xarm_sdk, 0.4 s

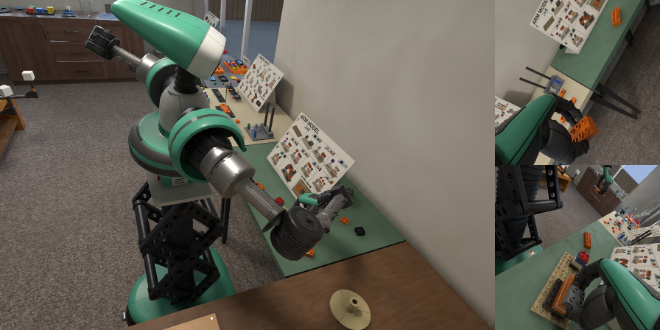R 398 -227 90, 0 2 -100, -21 98 2, 26, tips 15 25 123, 23 65 125, 5 66 124, -10 43 56, -22 42 51. L 142 490 132, 6 20 -98, -92 39 3, 26, tips 15 -25 124, 24 -66 125, 6 -65 125, -10 -43 56, -22 -42 51. Base. Camera -170 -791 884, 38 70 -60, 91 -39 11
right.set_servo_cartesian([398.1, -226.7, 89.6, 179.1, 0.3, -167.7])
right.set_gripper_position(226)
right.move_thumb(14.6, 24.9, 123.4)
right.move_index(23.3, 65.2, 124.6)
right.move_middle(5.5, 65.7, 124.5)
right.move_ring(-10.5, 43.2, 55.5)
right.move_little(-22.1, 42.1, 50.6)
left.set_servo_cartesian([141.6, 489.6, 132.4, 178.3, 12.1, -113.5])
left.set_gripper_position(226)
left.move_thumb(15.0, -25.0, 124.4)
left.move_index(23.7, -65.7, 124.9)
left.move_middle(5.8, -65.4, 125.2)
left.move_ring(-10.3, -42.7, 55.8)
left.move_little(-21.9, -41.6, 51.0)
base.move(0.0, 0.0, 0.0)

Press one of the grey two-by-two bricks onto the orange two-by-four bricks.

right.set_servo_cartesian([398.2, -227.6, 80.3, 179.1, -0.4, -167.7])
right.set_gripper_position(96)
right.move_thumb(18.1, 54.4, 113.5)
right.move_index(21.7, 51.1, 120.5)
right.move_middle(5.2, 52.5, 119.6)
right.move_ring(-10.7, 43.4, 55.2)
right.move_little(-21.4, 41.2, 51.1)
left.set_servo_cartesian([142.1, 489.1, 132.6, 178.2, 12.1, -113.5])
left.set_gripper_position(95)
left.move_thumb(18.9, -56.2, 113.3)
left.move_index(21.6, -50.8, 120.0)
left.move_middle(5.4, -50.1, 118.6)
left.move_ring(-10.4, -43.0, 55.4)
left.move_little(-21.2, -40.7, 52.0)
